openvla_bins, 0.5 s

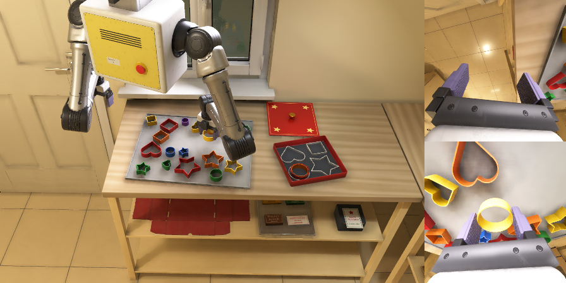R -13 -38 1847, 0 72 69, 86 36 -37, 61. L -515 -192 1899, 0 72 69, 92 28 -29, 94. Base. Camera 1319, 0 -72 -69

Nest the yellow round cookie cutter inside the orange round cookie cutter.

205 147 97 128 128 128 156 128 128 128 128 128 128 255 128 128 128
